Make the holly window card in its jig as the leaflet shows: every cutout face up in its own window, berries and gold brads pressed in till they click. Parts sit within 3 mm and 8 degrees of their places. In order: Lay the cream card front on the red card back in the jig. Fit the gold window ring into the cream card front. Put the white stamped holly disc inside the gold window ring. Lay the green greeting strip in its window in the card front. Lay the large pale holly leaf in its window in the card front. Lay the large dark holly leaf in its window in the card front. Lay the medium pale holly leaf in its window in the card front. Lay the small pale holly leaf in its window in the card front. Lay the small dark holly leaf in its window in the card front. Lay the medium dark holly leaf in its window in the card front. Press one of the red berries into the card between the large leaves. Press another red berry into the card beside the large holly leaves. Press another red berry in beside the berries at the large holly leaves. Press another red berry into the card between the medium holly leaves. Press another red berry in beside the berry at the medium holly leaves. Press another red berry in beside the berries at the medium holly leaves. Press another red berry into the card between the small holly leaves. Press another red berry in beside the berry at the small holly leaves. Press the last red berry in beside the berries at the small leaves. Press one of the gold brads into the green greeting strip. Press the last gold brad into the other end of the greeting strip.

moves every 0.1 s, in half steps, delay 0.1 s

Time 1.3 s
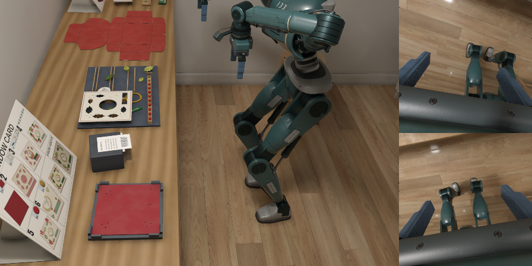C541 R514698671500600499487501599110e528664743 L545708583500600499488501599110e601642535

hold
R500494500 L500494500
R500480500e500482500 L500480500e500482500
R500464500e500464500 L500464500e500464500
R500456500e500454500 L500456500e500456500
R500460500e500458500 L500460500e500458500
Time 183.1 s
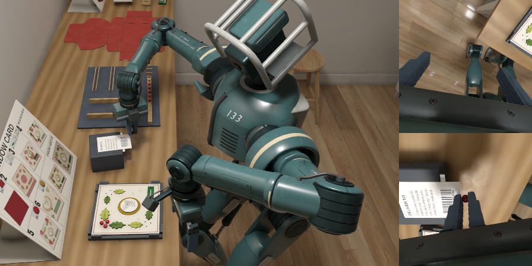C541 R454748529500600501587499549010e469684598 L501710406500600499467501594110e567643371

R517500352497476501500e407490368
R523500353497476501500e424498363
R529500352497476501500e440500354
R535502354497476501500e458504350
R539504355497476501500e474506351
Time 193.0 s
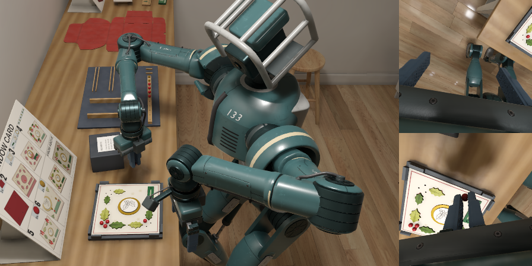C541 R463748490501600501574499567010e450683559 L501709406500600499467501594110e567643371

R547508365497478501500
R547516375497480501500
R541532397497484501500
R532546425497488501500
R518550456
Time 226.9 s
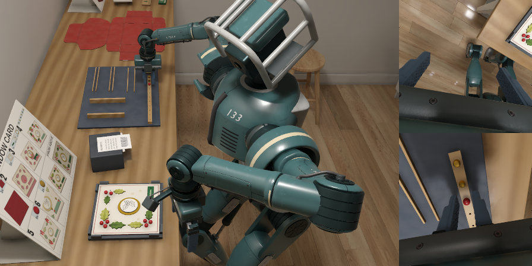C541 R459765641501600502599499511023e529689622 L501710406500600499467501594110e567643371

R500500500
hold
hold
R500500500500500500477
hold
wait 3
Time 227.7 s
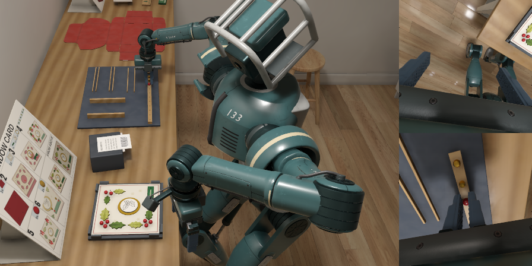C541 R459765641501600502599499511010e529689622 L501710406500600499467501594110e567643371

hold
R500496500
R500488500
R499468494
R499442484e516502499
R496432463500502500500 Le499502497
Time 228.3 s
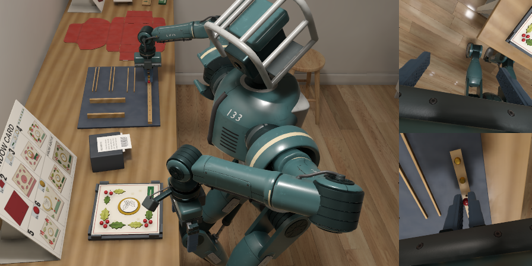C541 R459760640501600502599499511010e529689622 L501710406500600499467501594110e567643371

R494438438
R490456408498504499500
R487476382498506499500
R484492365498506499500
R483500355498504499500e464498502
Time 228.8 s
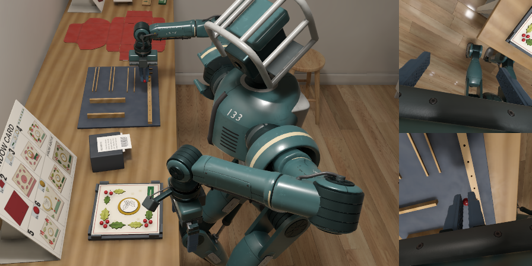C541 R456748618501600502600499507010e532688622 L501710406500600499467501594110e567643371

R483500352498506499500e448506501
R483500352498506499500
R482500354497506501500
R482500354497506501500
R482498354500506500500
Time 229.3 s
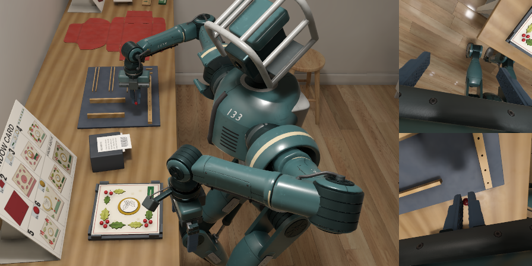C541 R452748579500600501600499502010e516687622 L501710406500600499467501594110e567643371

R483498352500506500500
R483500355497506501500
R483500355497506501500
R482500354500506500500e374488411
R479498354500506500500e380484393
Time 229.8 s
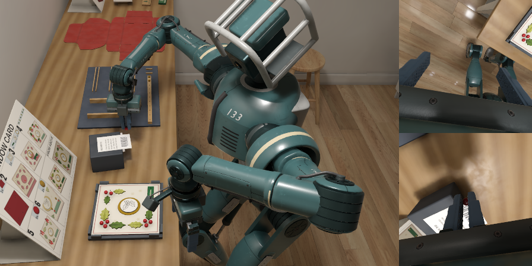C541 R448748539501600500600499497010e483684609 L501710406500600499467501594110e567643371

R480498355499506502500e395488384
R482500357499506502500e412494381
R482504361499506502500
R482514374
R487528399497504501500
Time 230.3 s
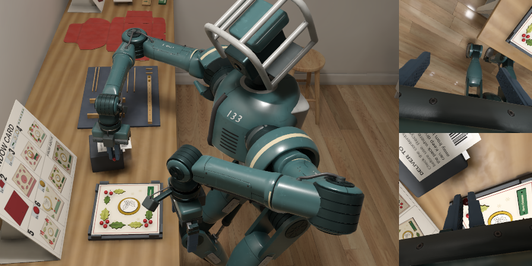C541 R443749501501600500600499491010e456682578 L501710406500600499467501594110e567644371

R488542429
R491550457
R495550482
R498542496
R497532501
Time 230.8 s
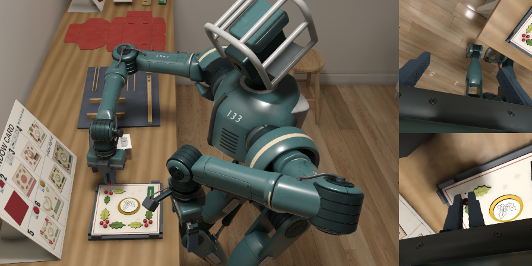C541 R442760487501600499599499490010e450688561 L501710406500600499467501594110e567644371

R499522502
R500510500
R500504500
hold
hold
hold
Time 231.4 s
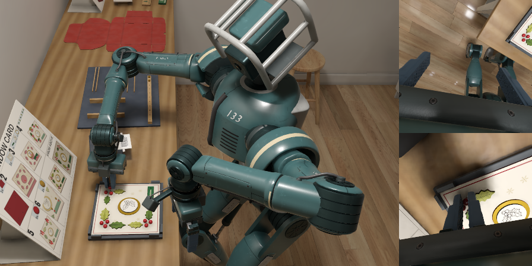C541 R441764487501600499599499490010e450690560 L501710406500600499467501594110e567644371

R500502500500502500500
R500504500
R500506500500502500500
R500508500
R500512500
R500514500
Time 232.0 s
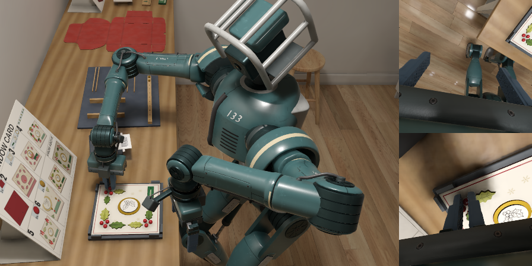C541 R441765487501600499599499489010e450691560 L501710406500600499467501594110e567644371

R500506500
R500504500
R500502500
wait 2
R500502500500500500514
R500502500500500500511
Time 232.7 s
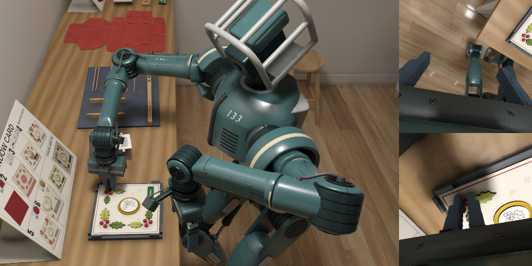C541 R442766487501600499599499488010e450691560 L501710406500600499467501594110e567644371

hold
hold
R500496500
R500488500
R499464504
R502438511e501460516
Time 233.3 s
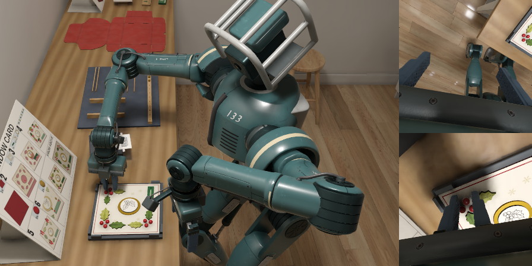C541 R442766487501600499599499489021e450691560 L501710406500600499467501594110e567644371

R504424529500498500500e507456536
R506430558
R511452590500496500500
R515476619501496498500
R516492639501494498500
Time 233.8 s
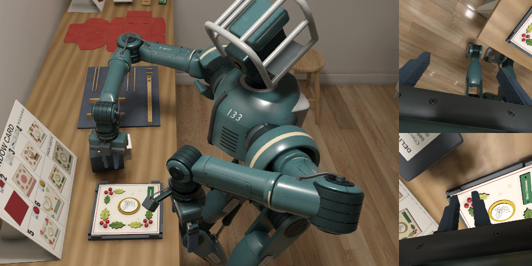C541 R443749499500600499600500490021e454682574 L501710406500600499467501594110e567643371

R517500648501494498500
R518502651501494498500
R518502651501494498500
R518502653501494498500
R518502651500494500500
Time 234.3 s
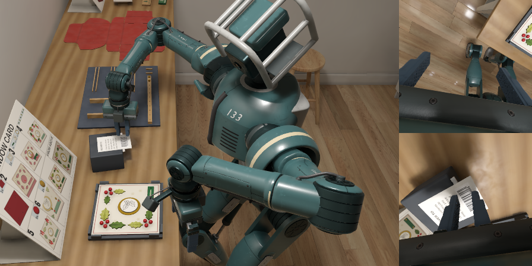C541 R447748538500600499600500495021e479684606 L501710406500600499467501594110e567643371

R516502649500494500500
R515502654503494499500e629512542
R517502652503494499500e617518527
R517502652501494498500
R516502649500494500500
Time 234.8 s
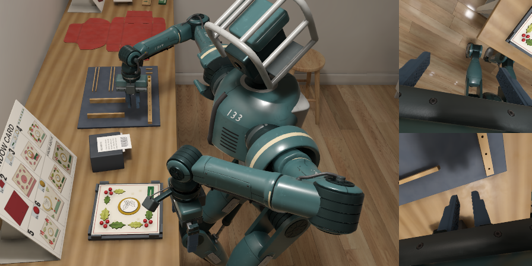C541 R451748579500600500600500501021e513687621 L501710406500600499467501594110e567643371

R515502651502494501500
R515500654503494499500e549506500
R515500651503494499500e533508498
R513506647502494501500e520502499
R512516637502494501500e503502499
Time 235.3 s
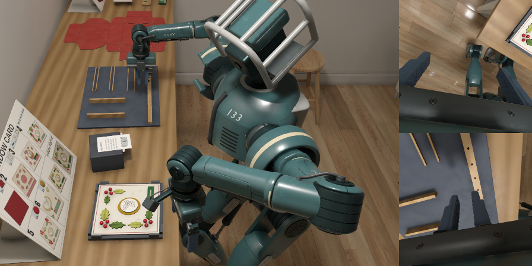C541 R456748620501600501600499507021e531689622 L501710406500600499467501594110e567643371

R509530613
R505544584503496499500
R503552553
R499552526
R497544508
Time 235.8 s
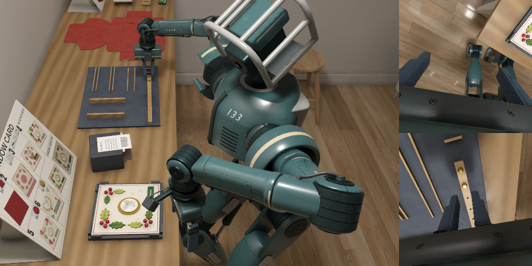C541 R459757646501600501599499510021e529689622 L501710406500600499467501594110e567643371

R497534501
R498522499
R498512499
hold
R500502500
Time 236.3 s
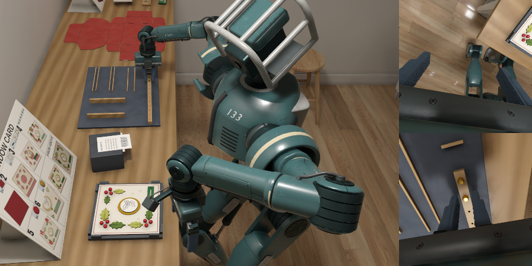C541 R459765647501600501599499511021e526689622 L501710406500600499467501594110e567643371

hold
hold
hold
R500500500500500500479
hold
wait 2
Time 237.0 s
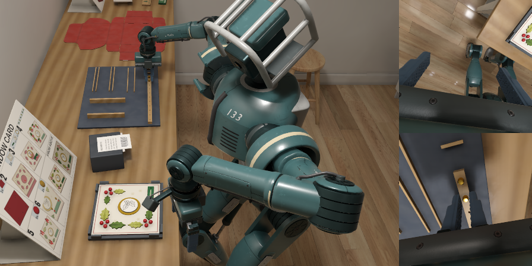C541 R459765647501600502599499511010e526689622 L501710406500600499467501594110e567643371

hold
hold
R498494499
R498486499e508506498
R499468494
R496442485500498500500
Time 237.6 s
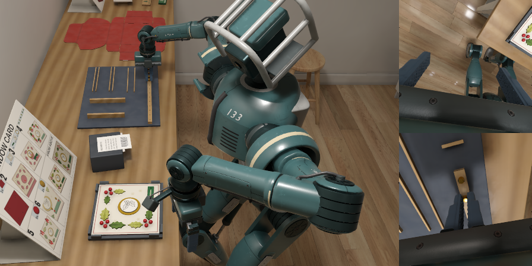C541 R458764647501600502599499511008e527690622 L501710406500600499467501594110e567643371

R492430463500492500500
R486436432500486500500
R478454402498482499500e500500500
R473478377498478499500e490504500
R474494361498474499500e473500501
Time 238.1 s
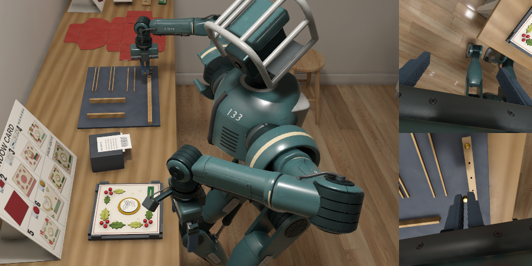C541 R455749633500600502598499519008e530688622 L501710406500600499467501594110e567643371

R478500352498470499500e466494501
R484500351498472499500e457498499
R487500350498472499500
R493500352498472499500
R497500350497470501500
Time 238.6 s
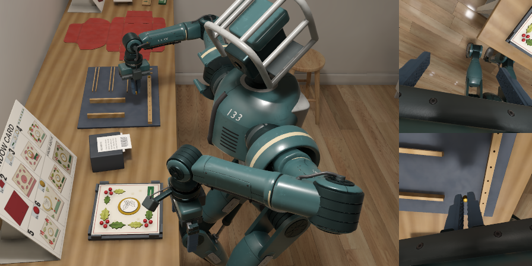C541 R450748591501600502589499546008e515687622 L501710406500600499467501594110e567643371

R502500353497472501500
R506500354498472499500
R510500354498472499500
R514500352498470499500
R519500355498472499500e381488430 Le500500500
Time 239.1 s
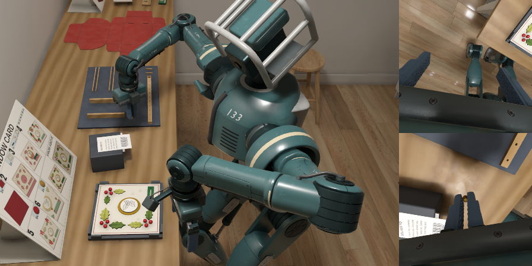C541 R451748555500600501575499566008e494685616 L501710406500600499467501594110e567643371

R525500354499472502500e382482414
R530498358499472502500
R535500357498472499500
R538500356498472499500
R543500357499472502500
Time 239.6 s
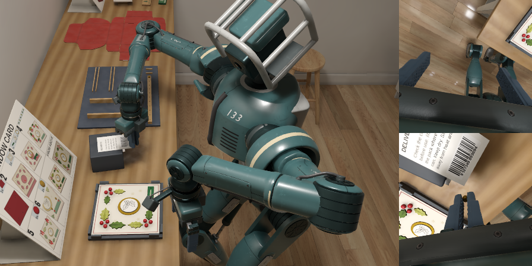C541 R459748516501600501556499583008e463682591 L501710406500600499467501594110e567643371

R546504362499472502500e439496352
R547508368497474501500
R544518387497478501500
R536534413498482499500
R522544443500488500500
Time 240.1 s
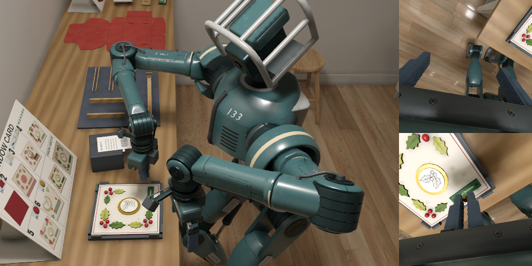C541 R471750481500600500534500594008e449683552 L501710406500600499467501594110e567642371

R509548470499494502500
R504544488
R499534497
R498522499
R499514502
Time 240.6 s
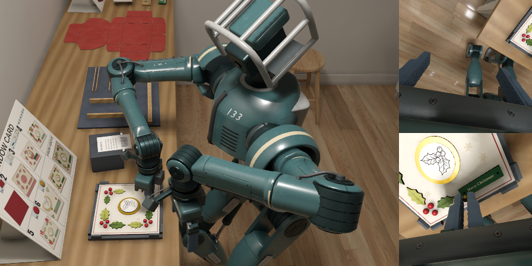C541 R475761473500600500528500596008e449690542 L501710406500600499467501594110e567642371

hold
hold
hold
R499502497
hold
R499506497
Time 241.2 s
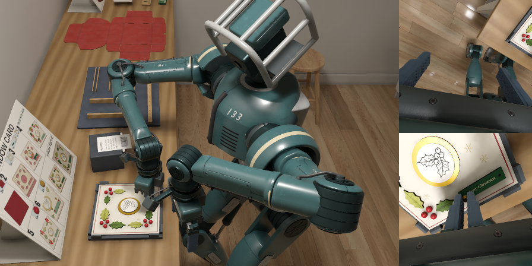C541 R475763473500600500528500596008e449691542 L501710406500600499467501594110e567643371

R501510498
R500516500
R500518500
R500510500
R499502502
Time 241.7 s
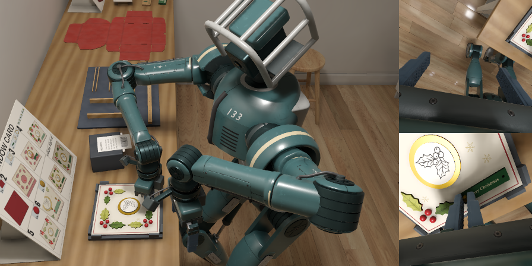C541 R475765472500600499528500596008e449693541 L501710406500600499467501594110e567642371

hold
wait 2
R499502502500500500514
R499502502500500500513
hold
hold
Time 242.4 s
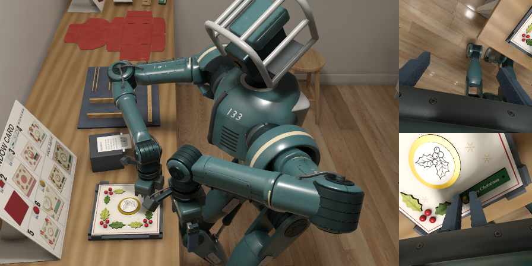C541 R475766472500600499528501596019e449693542 L501710406500600499467501594110e567643371

R500494500
R500484500
R496464509
R490438525500504500500
R479426551501510498500
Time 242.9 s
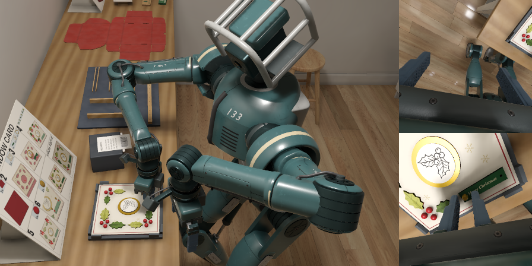C541 R475762473500600499528501596021e449691543 L501710406500600499467501594110e567643371

R466434581501516498500
R456456610501522498500
R451478631500526500500e539480648
R452494644500526500500e560492656
R457500647501528498500e580502652
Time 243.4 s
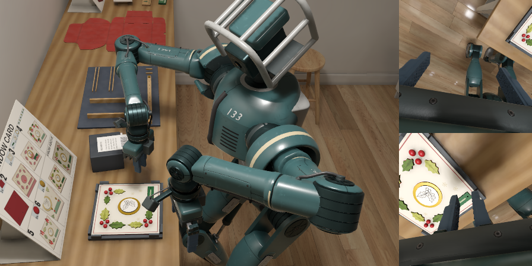C541 R465748497500600499544501590021e453682571 L501710406500600499467501594110e567643371

R460502650501528498500e597502642
R464502648501528498500
R468502648503528499500
R472504650503528499500
R477502649502528501500
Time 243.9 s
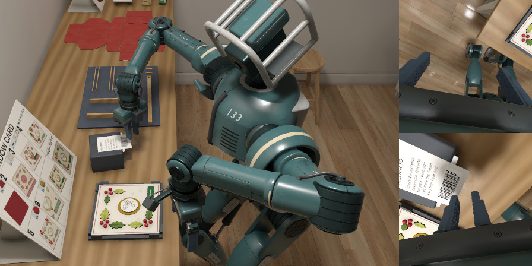C541 R454748536501600500565500576021e479683607 L501710406500600499467501594110e567643371

R482502650502528501500
R485500652502528501500
R491502651501528498500e597510525
R495502652501528498500e585512517
R499502653502528501500e575510511
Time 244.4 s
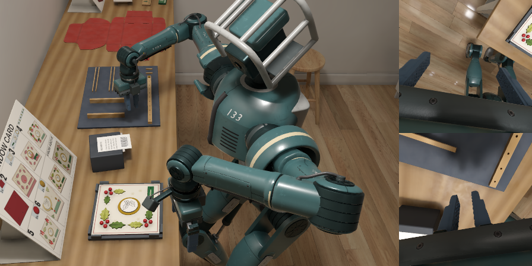C541 R449748581501600500584499554021e514687622 L501710406500600499467501594110e567643371

R505502652502528501500e564510505
R509502652503528499500e549510502
R513502654503528499500
R516500657502528501500
R521506650502528501500e514498500
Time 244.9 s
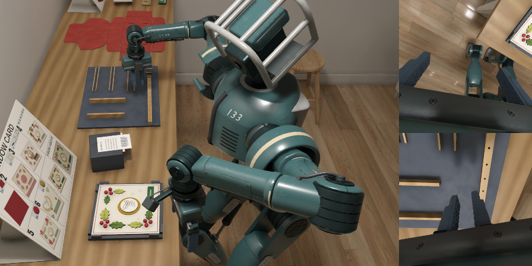C541 R451748618501600500594499533021e526689622 L501710406500600499467501594110e567643371

R523514640503526499500e501506498
R520528618503522499500
R515544588503516502500
R510552556504508501500
R503550527503504499500
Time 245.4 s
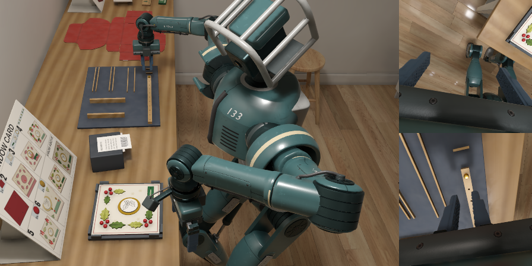C541 R457754651500600500599499512021e526689622 L501710406500600499467501594110e567642371

R499544509
R499536502
R498524499
R498512499
R499504502
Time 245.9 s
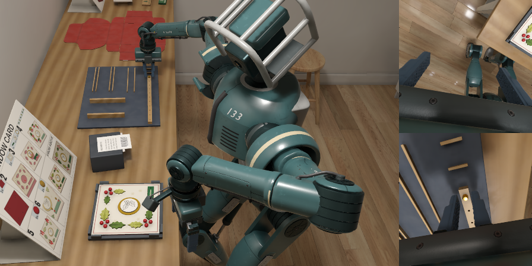C541 R458765655501600501599499510021e523690622 L501710406500600499467501594110e567642371

R500502500
hold
R500500500
hold
R500500500500500500479
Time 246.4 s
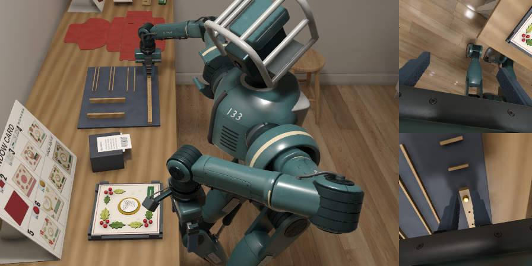C541 R458765655501600501599499510021e523690622 L501710406500600499467501594110e567642371

hold
hold
hold
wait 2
R500494500
R500486500
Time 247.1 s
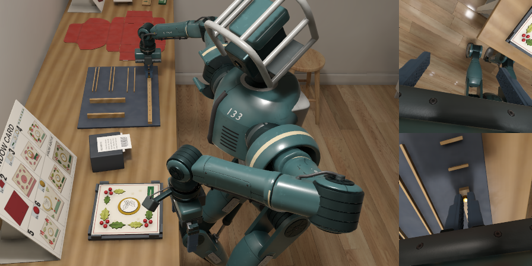C541 R458765655501600501599499510008e523690622 L501710406500600499467501594110e567642371

R497466493500498500500e512506501
R494438481500496500500
R486426457500492500500
R476436425498486499500
R467460392498480499500
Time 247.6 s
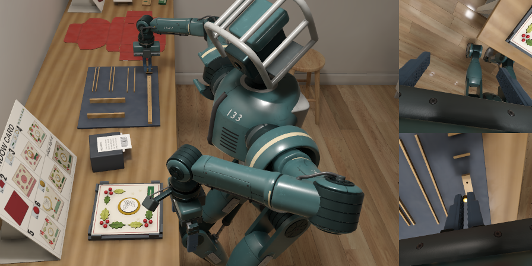C541 R456753650500600502599500514008e526689622 L501709406500600499467501594110e567643371

R463482367498474499500e486500500
R466494352498470499500e478504500
R470498346498468499500e467498499
R477500346498470499500e458496498
R483500345497470501500e452494496
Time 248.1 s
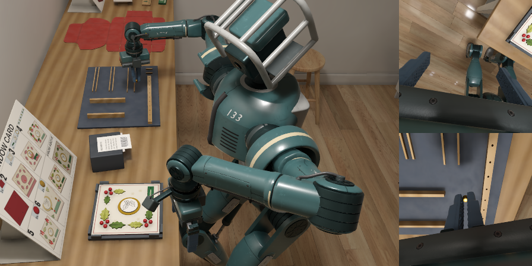C541 R448748616501600502593499537008e522688622 L501710406500600499467501594110e567643371

R489500347497468501500e440494492
R496500347498468499500
R505502348498470499500
R511500350497470501500
R517500352497470501500
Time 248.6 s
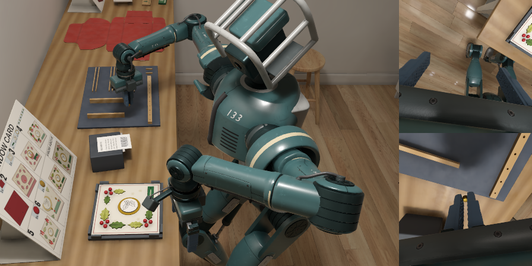C541 R446748575500600502579499561008e505686620 L501710406500600499467501594110e567643371

R524500352498470499500
R530500353498470499500e393486441 Le500498500
R538500354498468499500e388484426
R544498355498468499500e390486410
R551502355498470499500e394490393
